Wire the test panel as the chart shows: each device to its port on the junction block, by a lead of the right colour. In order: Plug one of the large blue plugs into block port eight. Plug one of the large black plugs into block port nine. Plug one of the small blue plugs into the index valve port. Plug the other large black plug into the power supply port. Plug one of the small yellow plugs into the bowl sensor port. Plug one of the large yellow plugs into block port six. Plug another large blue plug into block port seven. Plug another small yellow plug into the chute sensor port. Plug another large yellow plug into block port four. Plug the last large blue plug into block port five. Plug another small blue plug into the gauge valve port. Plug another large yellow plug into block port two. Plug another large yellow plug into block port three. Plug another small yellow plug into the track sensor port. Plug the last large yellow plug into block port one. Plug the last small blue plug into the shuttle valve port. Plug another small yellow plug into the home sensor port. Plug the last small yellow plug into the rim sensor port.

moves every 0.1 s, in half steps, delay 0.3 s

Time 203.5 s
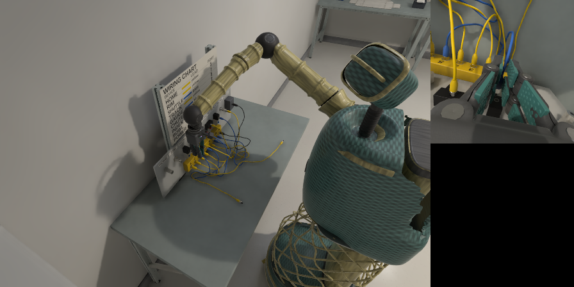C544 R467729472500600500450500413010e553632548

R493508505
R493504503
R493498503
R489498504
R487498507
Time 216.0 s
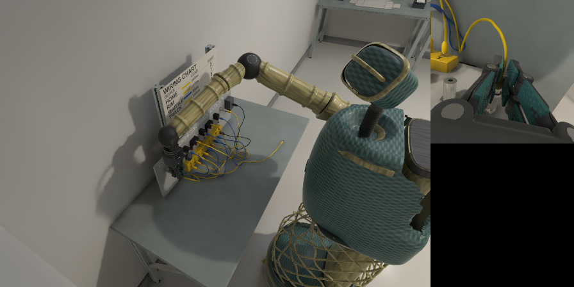C544 R446729440502600500450501413015e530642520

hold
R507484497
R520458488
R535448479
R548462472e518472507
R539480478
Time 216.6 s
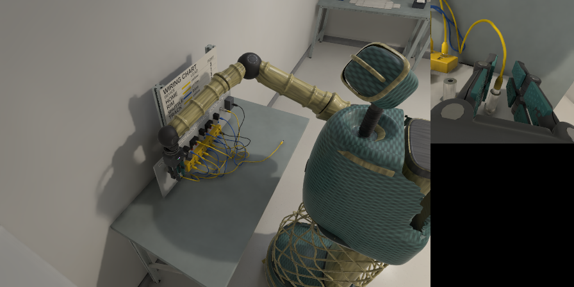C544 R446728439502600500450501413027e531641520

R518494490
hold
hold
hold
B496500500
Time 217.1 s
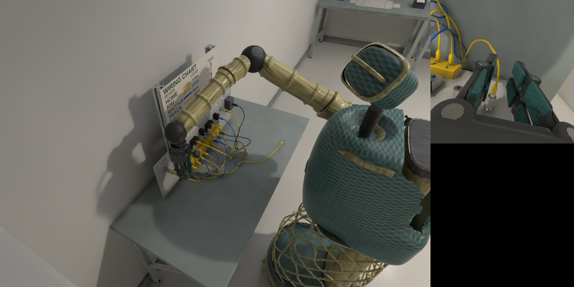C544 R455720435501600500450500413027e534634521

B483500500
B468500501
B459500502
B458500502
B466500502
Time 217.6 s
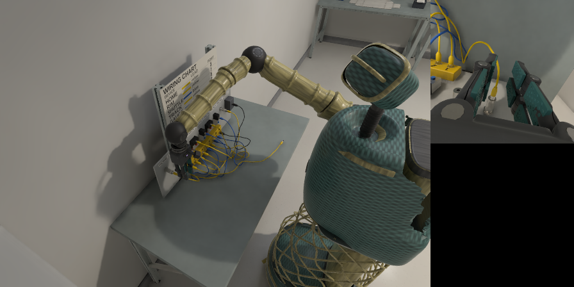C544 R457721434502600500450501414027e537635520

B481500501
hold
hold
hold
hold
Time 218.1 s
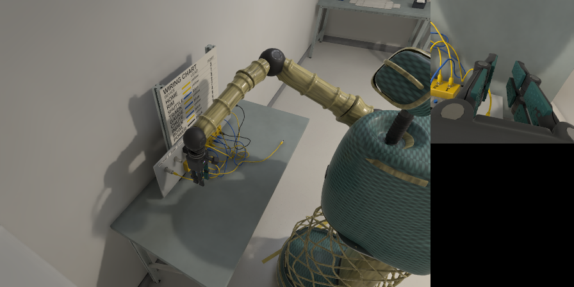C544 R474720425501600500450501413027e553634512

hold
hold
hold
hold
R524506520500510500500
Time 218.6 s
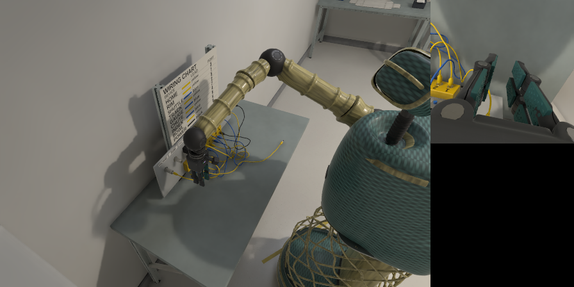C544 R474720425502600500450501413027e553634511

R550516545498522500503e535482552
R573522569498532502500e551478576
R587526581500538500500e563474582
R594528584500540498500e569472580
R593530582500540498505e572474576
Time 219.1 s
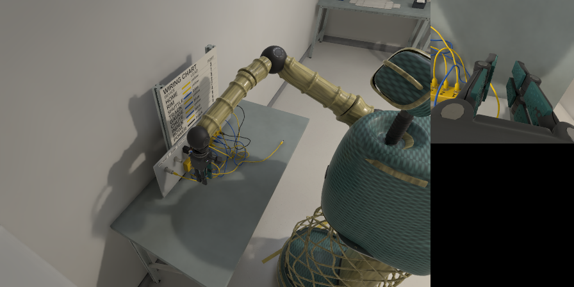C544 R478722430501600499443500418027e557632517

R594530584500540498500e573476571
R594530586502540498500e575480569
R594528586502542498500e580480566
R594530586502542498500e582484564
R594528586500540498500e585486561
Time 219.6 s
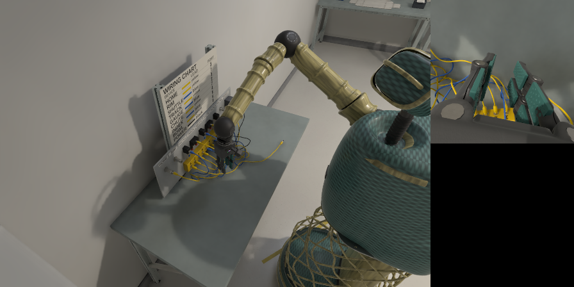C544 R502730452500600499418499443032e575625538

R592528586500540498504e587490559
R592530584502542498500e589496558
R592530584502542500505e592500555
R592530584502540500500e598504554
R594528584502540498500e602508552
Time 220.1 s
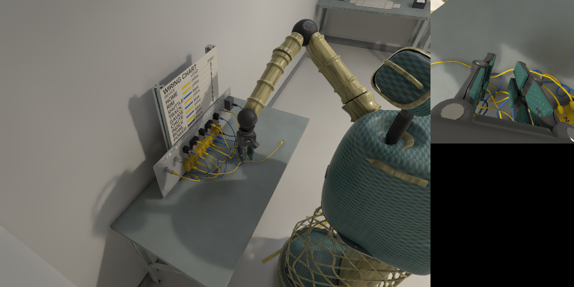C544 R528738475500600498403499478033e598621555

R594530584502540498500e608514550
R592530584502540498503e612522550
R592530586502540498500e619530548
R592528586502540498500e629538544
R592530584502540498500e634548539
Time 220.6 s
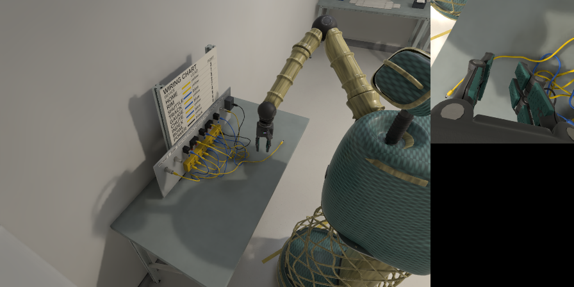C544 R552746498499600499401499516038e626623570

R587528579502540498500e635554533
R570522566504532497500e612550523
R550516547504522497500e582540513
R525508526
R506502509502504498500
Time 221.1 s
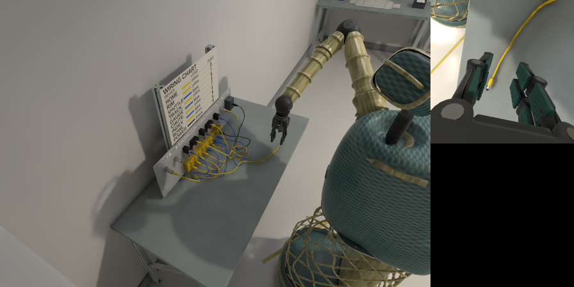C544 R577754521499600498414500551041e662636582

hold
hold
hold
hold
R497524505502498500486
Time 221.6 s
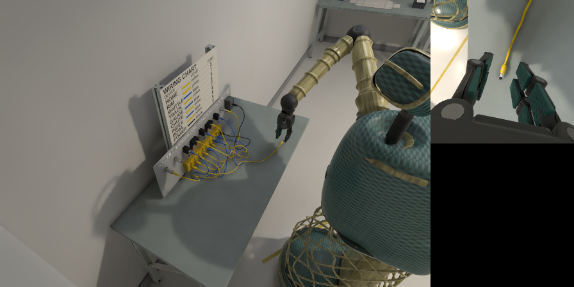C544 R584756527500600499420500560041e674642584

R493548507502498500480
R493554507e469518510
R495544505
R500530502
R500520498
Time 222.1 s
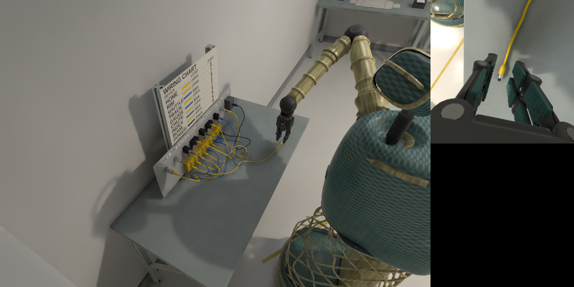C544 R583761528500600500419500559020e670642585

R500516498
R500518500
R500516500
R500512498
R500508498
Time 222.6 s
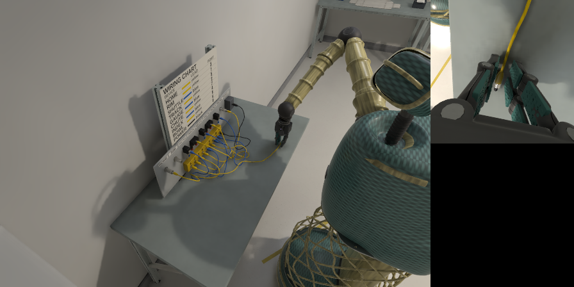C544 R583769528500600500419500559020e664645586

R500508498498500500480
hold
hold
hold
hold
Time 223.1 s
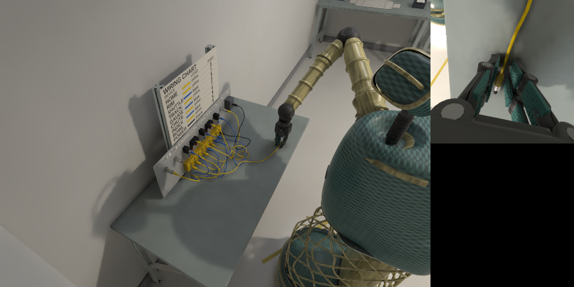C544 R582771529500600501419499559017e663645586

hold
R497476496498498500500e514496497
R490446490498494500500e519480492
R464428472500484500500e477456484
R438432451502472500500e424438474
R412446436502462498500e381434466
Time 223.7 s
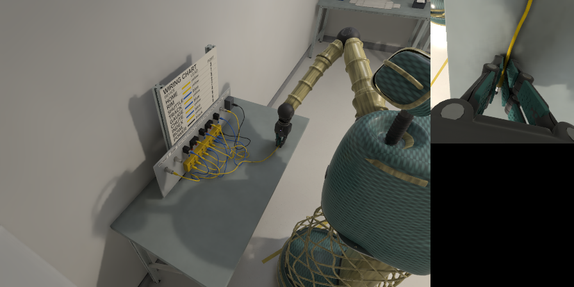C544 R582770529500600500419500558010e664645586

R402458427500458500500e372446462
R400462426498456500500e374458459
R400464426496456503500e384470457
R398464424498456502500e389476454
R396464424498454502500e395484453
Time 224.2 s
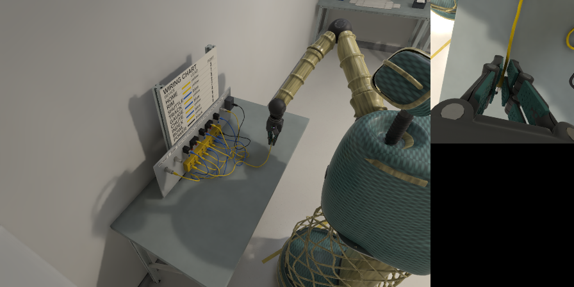C544 R565754515501600501406500535010e643630578

R396464424498454502500e401490452
R398464426498454502500e405496451
R398464426498456502500e409500450
R398464424498456500500e410506448
R398464424500454500500e412510448
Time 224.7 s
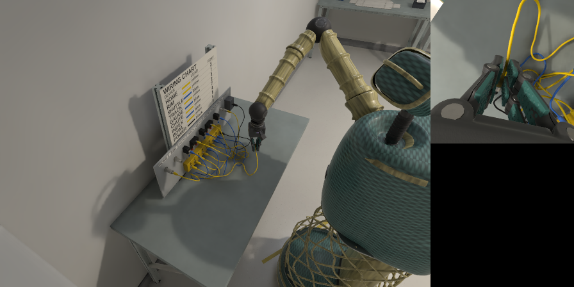C544 R538744495500600500400500494010e613624565

R398464426500454502500e416512445
R398464426498456502500e420514444
R398464426498456502500e421520442
R398466426500456502500e423522438
R398472426500456502500e424524433
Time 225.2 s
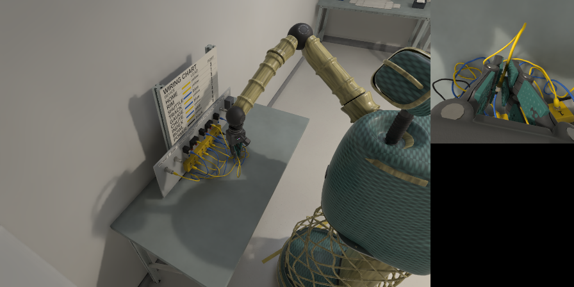C544 R511735475501600500412501453010e589625551

R396484428498456502500e424532431
R396496439499460504500e428538433
R399508473501472504500e441544448
R405512506500484502500e455544466
R423512525498492502500e470536481
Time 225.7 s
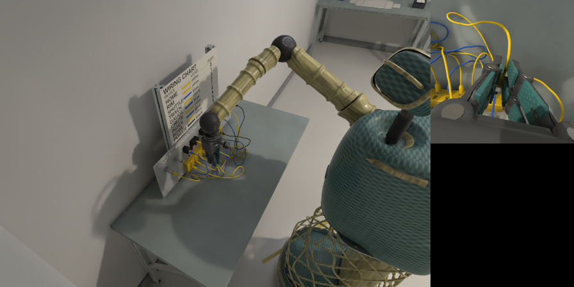C544 R483727455501600500438501422010e567632533

R445510529e482524489
R471506520e493510495
Re498502498
R498498502502500502500
R500498502
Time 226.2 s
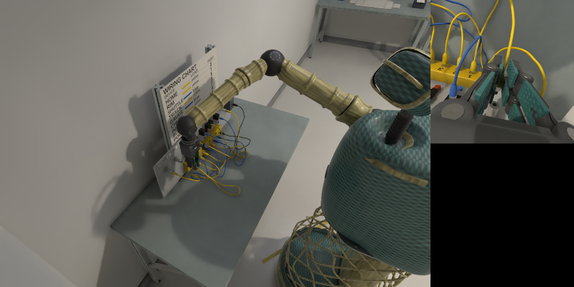C544 R461729454501600499451500413010e556642524

hold
R498500500
R489496498
R483494497498498498500
R484494501
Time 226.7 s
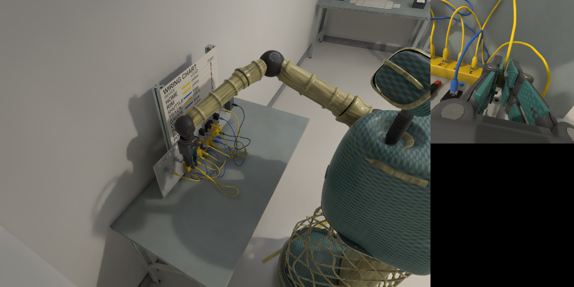C544 R460729455500600500450500413010e555642524

R489498504500500500500
R493504505
R493506503
R493504503
R491498506
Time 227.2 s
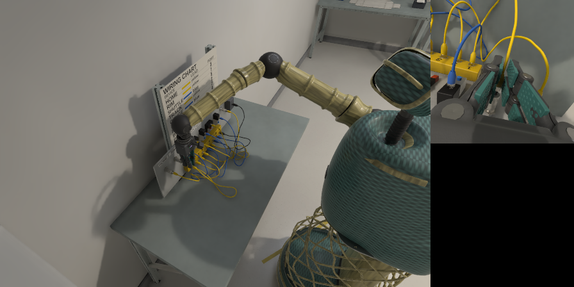C544 R457728455501600499451500413010e554643522

R489498506
R487498507e496508501
R485498509
R485498509
hold
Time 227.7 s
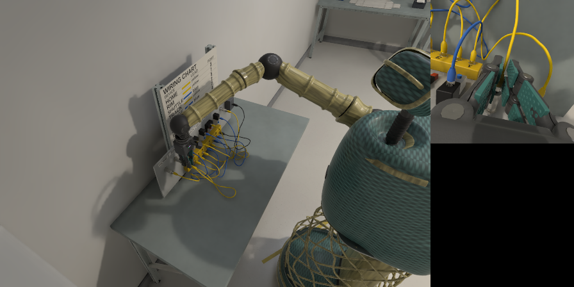C544 R455729456501600499451500413010e553644521

hold
R496500503
R500500500
R502500500
hold
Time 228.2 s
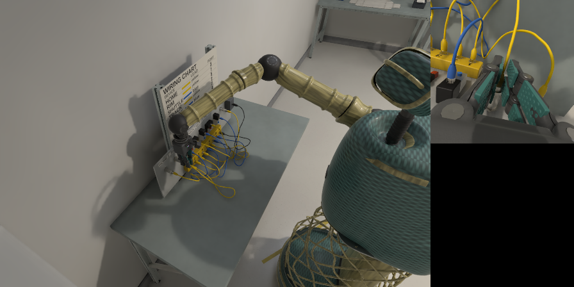C544 R454729457502600499451500413010e553646521

hold
R500500500500500500517
hold
hold
hold
R502498498
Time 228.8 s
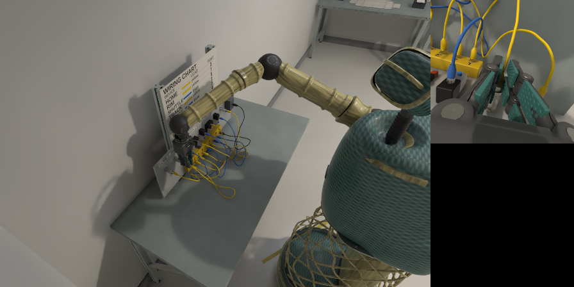C544 R454729457500600499451500413013e553645522

hold
R507482497
R517458491500500500503
R540440476500500500513e522462508
R568438460e531452512
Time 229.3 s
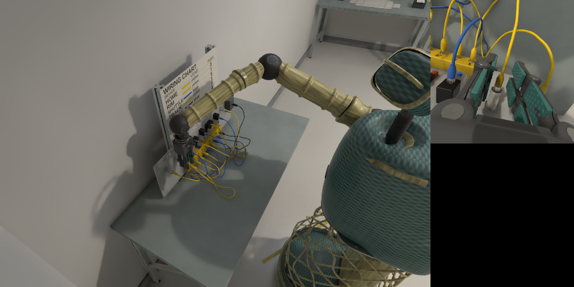C544 R454729457500600499451500413027e553645522

R584444451500500500512e537446513
R592444448e539442511
R592444448500500498513e536446507
R590444448e535448503
R580452452500500498507e531456500
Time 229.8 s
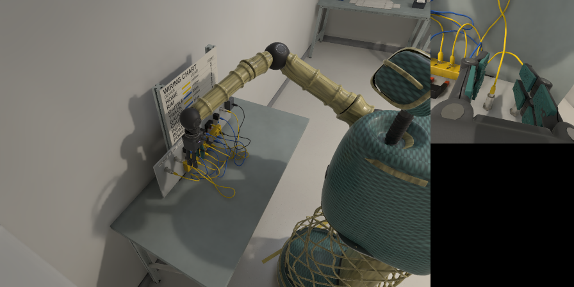C544 R470714448499600500451499413053e560634524

R562462463e524466499
R541476478e514480499
R517490491
hold
hold
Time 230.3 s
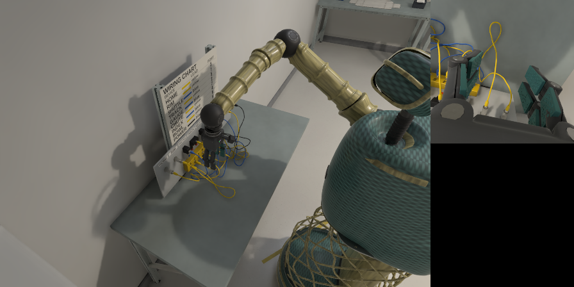C544 R490702436499600500451500413070e569620525

hold
hold
hold
hold
hold
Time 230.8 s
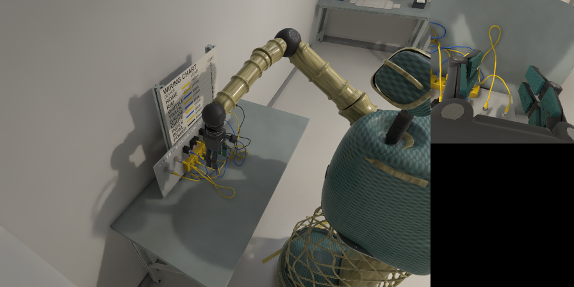C544 R491701436500600500451500413070e570619525

hold
hold
hold
hold
hold
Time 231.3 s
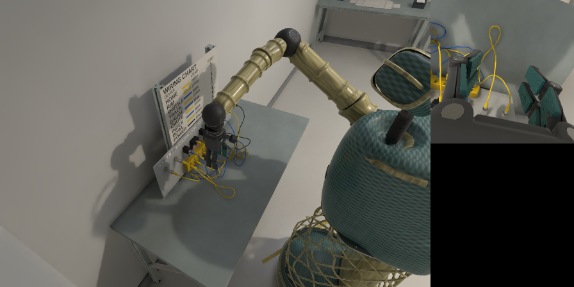C544 R491701436500600500451500413070e570619525

done
